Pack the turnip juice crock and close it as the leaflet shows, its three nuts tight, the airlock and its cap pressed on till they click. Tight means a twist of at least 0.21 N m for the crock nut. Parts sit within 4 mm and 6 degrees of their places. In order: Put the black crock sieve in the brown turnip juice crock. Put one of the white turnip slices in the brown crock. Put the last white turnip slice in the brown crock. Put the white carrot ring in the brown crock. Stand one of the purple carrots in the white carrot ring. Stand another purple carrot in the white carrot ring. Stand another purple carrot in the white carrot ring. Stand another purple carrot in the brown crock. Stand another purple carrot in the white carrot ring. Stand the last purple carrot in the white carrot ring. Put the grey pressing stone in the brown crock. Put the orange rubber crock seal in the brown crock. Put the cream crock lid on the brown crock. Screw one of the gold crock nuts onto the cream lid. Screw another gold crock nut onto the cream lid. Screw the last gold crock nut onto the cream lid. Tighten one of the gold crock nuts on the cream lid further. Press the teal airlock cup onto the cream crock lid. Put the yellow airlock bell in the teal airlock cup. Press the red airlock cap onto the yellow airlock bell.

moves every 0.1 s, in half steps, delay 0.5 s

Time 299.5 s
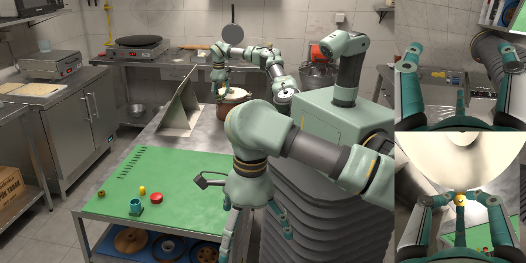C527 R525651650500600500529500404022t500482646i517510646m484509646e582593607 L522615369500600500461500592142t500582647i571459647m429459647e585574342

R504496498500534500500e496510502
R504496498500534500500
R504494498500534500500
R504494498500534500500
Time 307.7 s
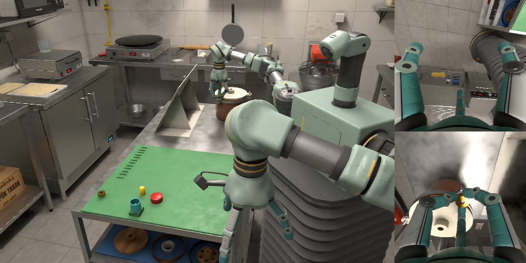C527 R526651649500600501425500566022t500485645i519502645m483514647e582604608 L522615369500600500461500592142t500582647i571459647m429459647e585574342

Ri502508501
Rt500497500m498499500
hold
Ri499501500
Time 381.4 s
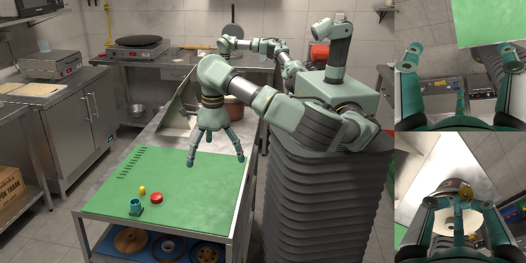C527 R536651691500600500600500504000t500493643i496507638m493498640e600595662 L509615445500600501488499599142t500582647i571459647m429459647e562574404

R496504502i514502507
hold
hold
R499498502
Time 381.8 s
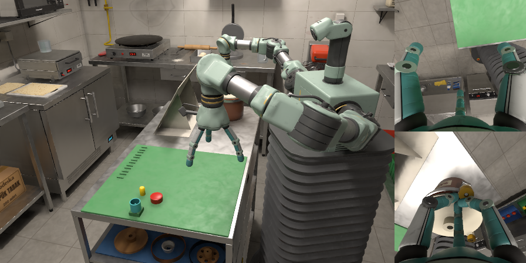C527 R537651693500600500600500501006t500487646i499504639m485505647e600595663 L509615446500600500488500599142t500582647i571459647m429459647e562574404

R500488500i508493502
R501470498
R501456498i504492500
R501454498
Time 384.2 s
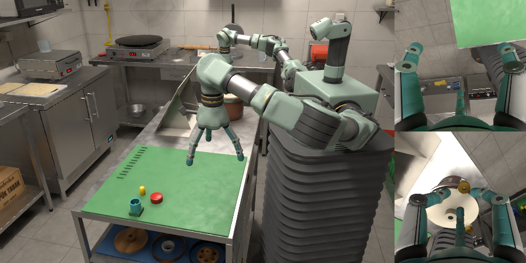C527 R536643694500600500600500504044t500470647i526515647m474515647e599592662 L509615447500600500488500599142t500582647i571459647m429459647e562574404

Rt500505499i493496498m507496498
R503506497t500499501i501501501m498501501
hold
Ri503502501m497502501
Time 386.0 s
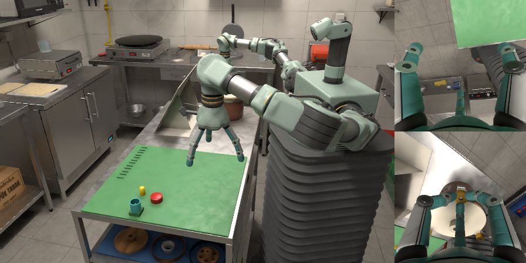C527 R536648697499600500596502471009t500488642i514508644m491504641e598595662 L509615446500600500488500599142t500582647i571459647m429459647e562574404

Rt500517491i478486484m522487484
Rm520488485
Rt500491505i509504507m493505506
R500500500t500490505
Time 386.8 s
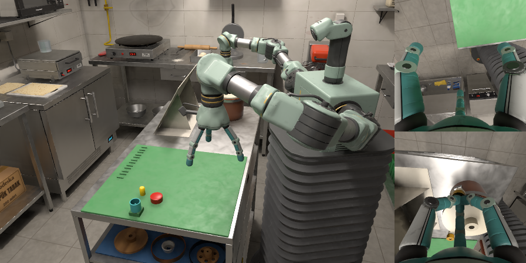C527 R537648697499600500578501437000t500495642i503503640m495502641e599596662 L509615446500600500488500599142t500582647i571459647m429459647e562574404

R505472497t500485500i514508500m486507500
R507482495
R505490497
hold
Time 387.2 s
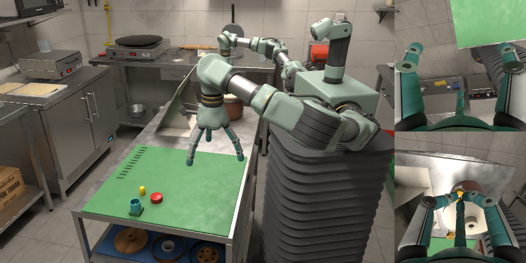C527 R537647697500600500578501437011t500486646i512507646m489507646e598595662 L509615447500600500488500599142t500582647i571459647m429459647e562574404

Rm499501500
hold
hold
hold
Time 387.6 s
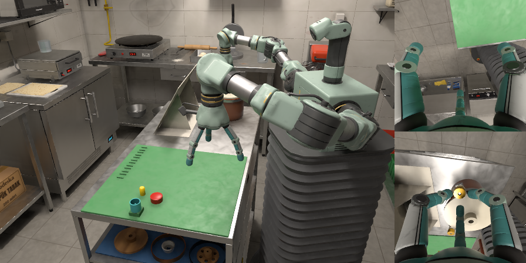C527 R537643697499600500578501437039t500472646i523514647m477513646e598594662 L509615447500600500488500599142t500582647i571459647m429459647e562574404

hold
R503504497500458500500
R500512497500418500500
R500512497500384500500e493500499
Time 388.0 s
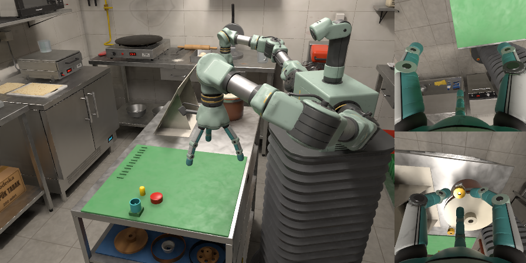C527 R537643698499600500578500437044t500470647i526515647m474515647e598594662 L509615447500600500488500599142t500582647i571459647m429459647e562574404

R500506497500382500500
R503500497500412500500
hold
hold
hold
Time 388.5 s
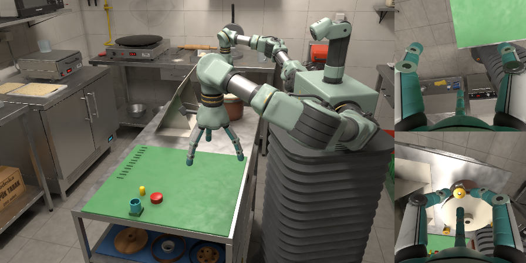C527 R537644697499600500588500452044t500470647i526515647m474515647e598593662 L509615447500600500488500599142t500582647i571459647m429459647e562574404

hold
hold
R503512497
R503524497t500503500i497498500m503498500
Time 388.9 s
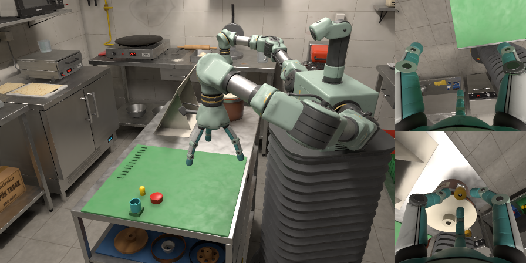C527 R536645697500600500600500504044t500470647i526515647m474515647e597592662 L509615447500600500488500599142t500582647i571459647m429459647e562574404

R503532497t500505499i493496498m506496498
R504528495t500503500i497498500m502499500
R504518495t500505499i493496498m507496498
Rt500499501i501501501m499501501
hold
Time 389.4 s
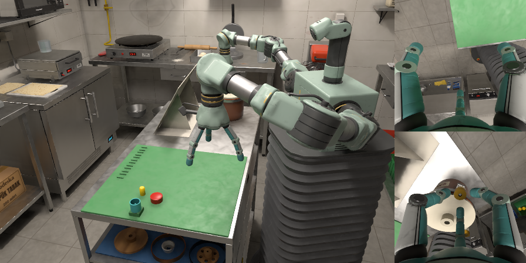C527 R536645697500600500600500506044t500470647i526515647m474515647e597592662 L509615447500600500488500599142t500582647i571459647m429459647e562574404

hold
Rt500504500i497498500m503498500
Rt500512500i490494500m510494500
Rt500504499i496497499m504498499
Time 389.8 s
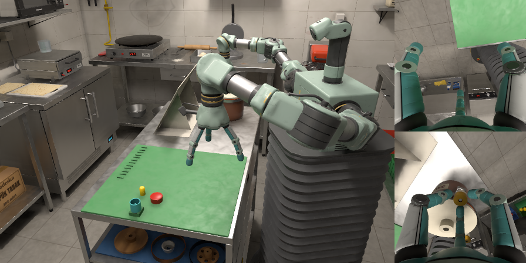C527 R536651697500600500600500506034t500475646i521512646m478512646e598594662 L509615447500600500488500599142t500582647i571459647m429459647e562574404

R504498498t500503500i498499500m501499500
Rt500502499i497499499m501499499
Rt500507498i492496497m506496498
hold
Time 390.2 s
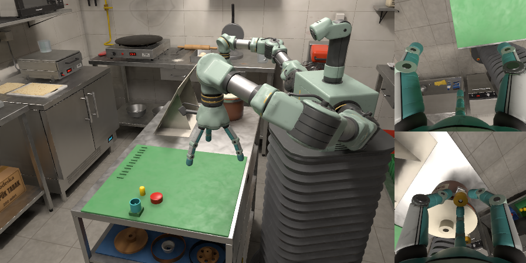C527 R536651697500600500600500506035t500474647i522513647m478513646e598595662 L509615447500600500488500599142t500582647i571459647m429459647e562574404

hold
hold
hold
Ri495498499
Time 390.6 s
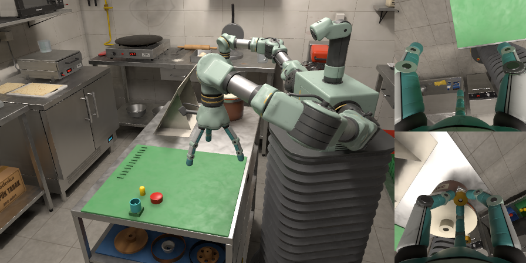C527 R536651697500600500600500506025t500480647i519511647m482510646e598594662 L509615446500600500488500599142t500582647i571459647m429459647e562574404

hold
R500518500m501500500
hold
hold
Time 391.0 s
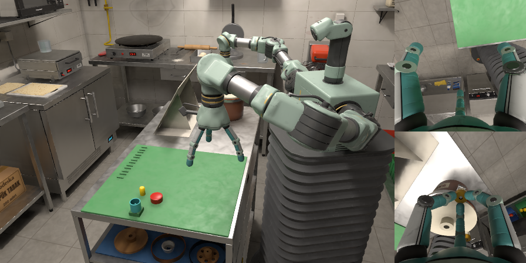C527 R537648697499600500600501506017t500484645i516508645m486508645e598594662 L509615446500600500488500599142t500582647i571459647m429459647e562574404

hold
R502500501500500500500
hold
hold
hold
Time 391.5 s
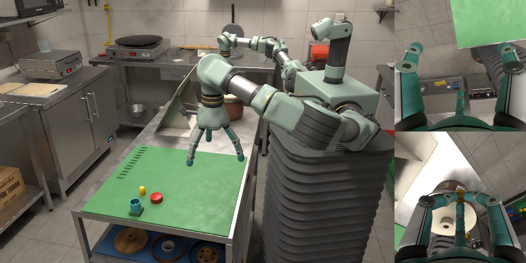C527 R537648697499600500600501506015t500486645i514508645m487508645e598594662 L509615446500600500488500599142t500582647i571459647m429459647e562574404

hold
hold
R504498498
hold
hold
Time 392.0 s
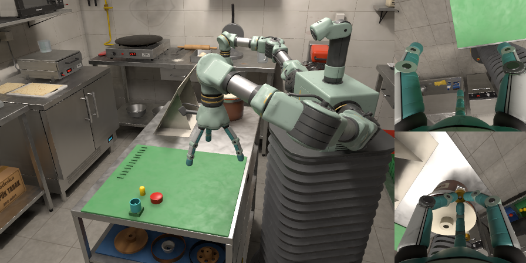C527 R537648697499600500600501506015t500486645i514508645m486508645e598593662 L509615447500600500488500599142t500582647i571459647m429459647e562574404

hold
R504498498
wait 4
Rt500497500i501501500m499500500
Rt500492501i506504501m494503501
Rt500489502i509505502m491505502
Ri508504501
R503496497m495503501
Rt500498500
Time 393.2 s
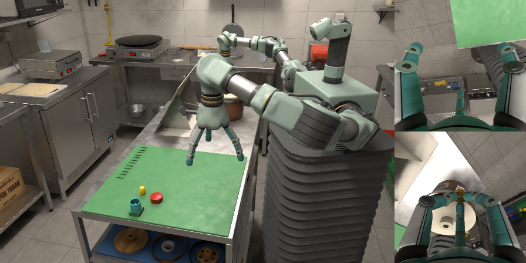C527 R537648697499600500600501506015t500485645i513508645m486508645e599593662 L509615447500600500488500599142t500582647i571459647m429459647e562574404

hold
hold
hold
hold
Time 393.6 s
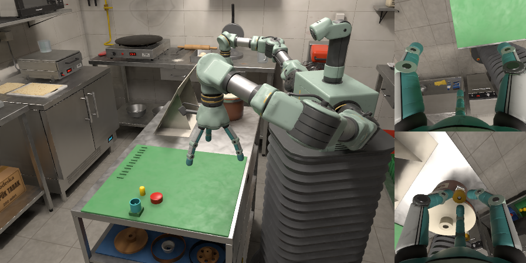C527 R537648697499600500600501506034t500475647i521512646m479512647e599593662 L509615447500600500488500599142t500582647i571459647m429459647e562574404

hold
R504512495500494500500
R502524494498488499500
R502530494500478497500
R501524496500472497500
R503518497501470498500
R501518498500472500500
R502518501500478500500m500500501
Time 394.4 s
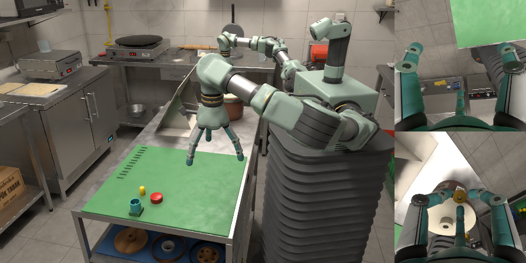C527 R537649697499600500600501507037t500473647i522513646m477513647e599593662 L509615447500600500488500599142t500582647i571459647m429459647e562574404

R499520504500484500500
hold
hold
hold
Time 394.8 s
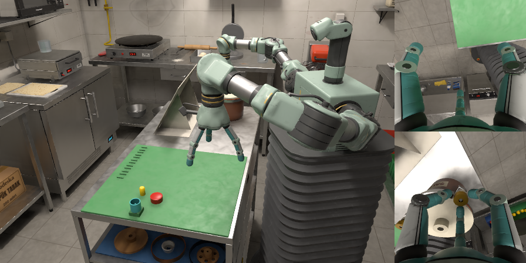C527 R537652696501600500598499521037t500473647i522513646m477513646e598594662 L509615446500600500488500599142t500582647i571459647m429459647e562574404

hold
R496510505
R495502506
Rt500503499i497499499m500500501
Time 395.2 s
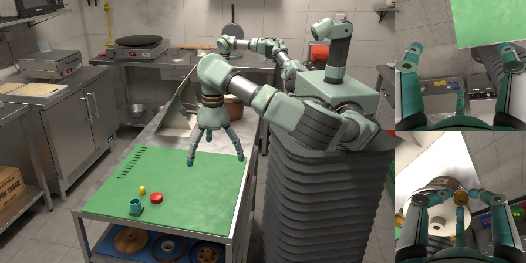C527 R537652696501600499596499530037t500473647i523513646m477514645e597594662 L509615446500600500488500599142t500582647i571459647m429459647e562574404

Rt500504499i495497499m502498500
Rt500499500i501500500m501499501
Rt500498501i502501501
hold
hold
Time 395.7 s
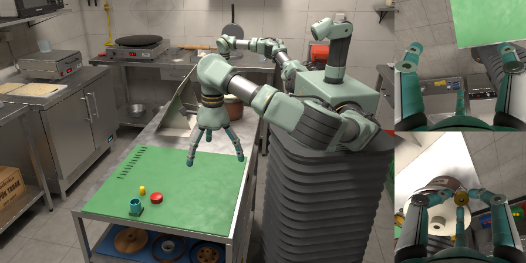C527 R537652696501600499595499530038t500473647i523513646m476514645e597594662 L509615446500600500488500599142t500582647i571459647m429459647e562574404

hold
hold
R502508504t500509500i493496500m506496501
R502512504t500512500i489494500m509495501
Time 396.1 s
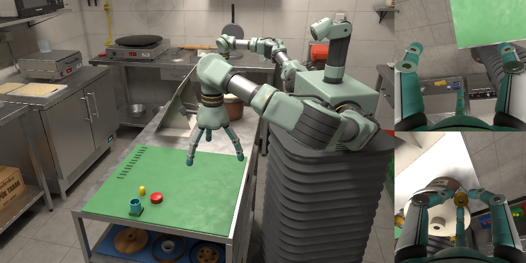C527 R536652697501600499595499530037t500474647i522513646m476514646e597594662 L509615446500600500488500599142t500582647i571459647m429459647e562574404

R502520507t500506500i492496500m504497501
R499528507502502501500t500510495i488493494m511493495
R500534510503512500500t500521489i474484484m522486487
R498534509501526498500t500529483i466479474m530482479
R499530507501544498500t500529483i468480475
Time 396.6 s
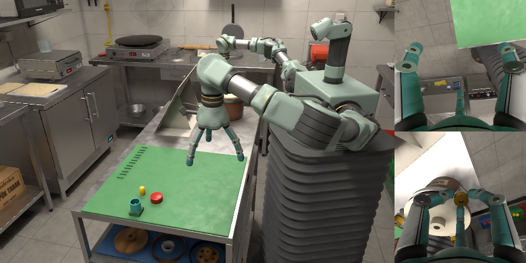C527 R537652697501600499595499530032t500478647i520512647m478514646e597594662 L509615446500600500488500599142t500582647i571459647m429459647e562574404

R501526508498560499500
R501524508498570499500
R501524508496576499500i469481477m524489484
R501524506496578499500t500525484m524490484e491526505
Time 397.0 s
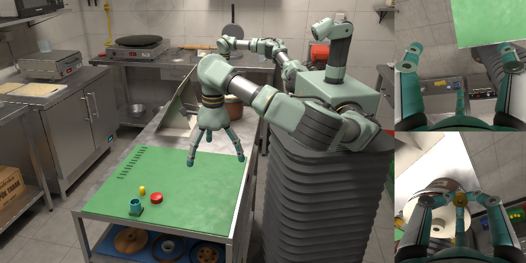C527 R536653697500600500596500527015t500483646i514510645m488505641e597595662 L509615446500600500488499599142t500582647i571459647m429459647e562574404

R499524507496578499500e493524502
R501524511497578500500t500523485i483478485m518494488e495526503
R504524514497578500500t500514492i502487500m513500496e493518502
R505528509496578502500t500505499i504491502m514504498
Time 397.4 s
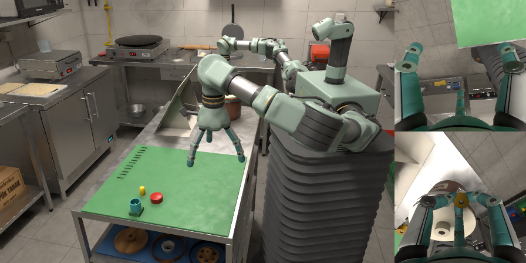C527 R537653697500600503600500497012t500486645i514511645m490502640e598595662 L509615445500600501488499599142t500582647i571459647m429459647e562574404

R504526508497576500500t500498502i507494505m512508499
R504526508499576502500t500495503i511497506m512509500
R502524510500570500500t500494503i513498506m509507501
R500516510500552500500t500491503i517500507m504509502
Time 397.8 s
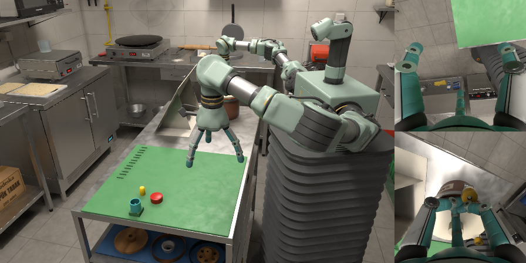C527 R536653697501600502590500456003t500502637i488503631m492490636e597597662 L509616445500600501488499599142t500582647i571459647m429459647e562574404

R501504511t500480506i525504508m493513505
R503490513t500476506i529508508m484515506
R505476509t500478505i524508506m485514505
R506462508t500489501i518505504m488511504
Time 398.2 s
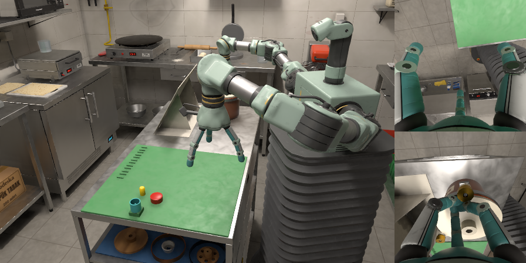C527 R537653696500600500564500423000t500499640i490505636m490493640e598598663 L509615445500600501488499599142t500582647i571459647m429459647e562574404

R505456504
R504462498i502498500m498502500
hold
hold
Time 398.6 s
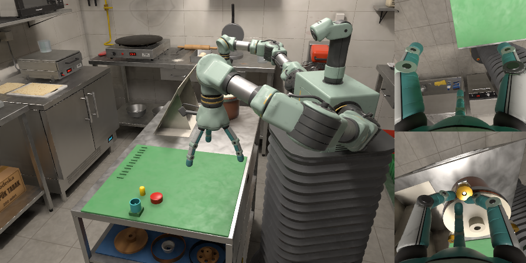C527 R536652697500600500550500413025t500477646i514514644m482507644e597598663 L509615446500600500488500599142t500582647i571459647m429459647e562574404

Ri499499500
hold
hold
R515494504500460500500e499498502
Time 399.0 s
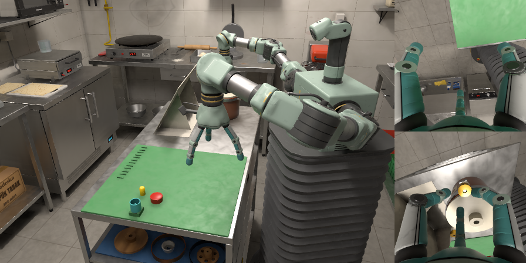C527 R536646698501600500549500413045t500470647i527516647m474515647e597596662 L509615447500600500488500599142t500582647i571459647m429459647e562574404

R524490509500420500500e508490499
R528488510500386500500
R525490508499374502500
R517494504500372500500
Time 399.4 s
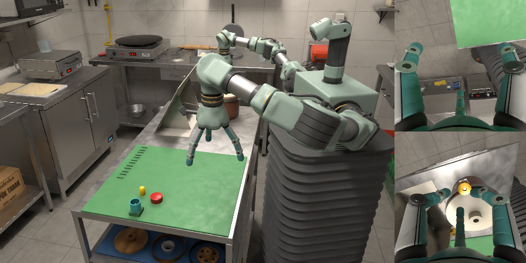C527 R536646698501600500549500413044t500470647i526515647m474515647e596596662 L509615447500600500488500599142t500582647i571459647m429459647e562574404

R510496500500378500500
R504498498500412500500
R503498497500450500500
hold
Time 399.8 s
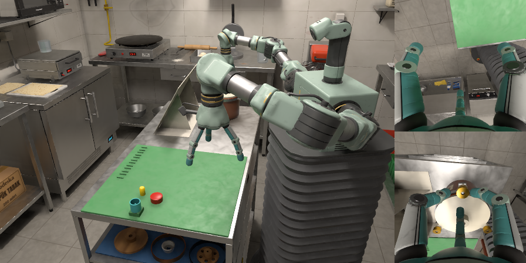C527 R539645700501600500581500442044t500470647i526515647m474515647e598594662 L509615447500600500488500599142t500582647i571459647m429459647e562574404

R504496498
hold
hold
R503482497
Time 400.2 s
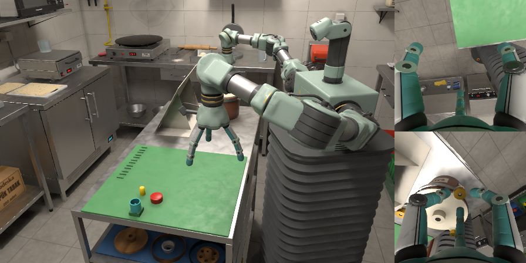C527 R540645700501600500600499500044t500470647i526515647m474515647e599590661 L509615447500600500488500599142t500582647i571459647m429459647e562574404

R501470496
R501462496e493494496
R501464496e490492497
R501474496
hold
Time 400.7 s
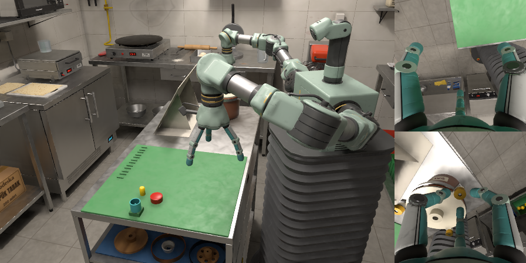C527 R540645700501600500600499505044t500470647i526515647m474515647e599590661 L509615447500600500488500599142t500582647i571459647m429459647e562574404

hold
hold
hold
hold
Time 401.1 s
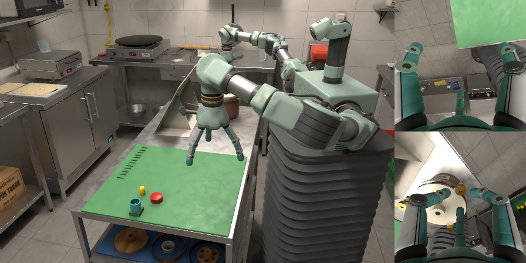C527 R540639700501600500600499504044t500470647i526515647m474515647e598589661 L509615447500600500488500599142t500582647i571459647m429459647e562574404

R502496494 B500499499
R500496490 B499498499
R496498486 B499496498
R493498484499498502500 B498495497
R488498480 B498494496
R486498476 B497494496
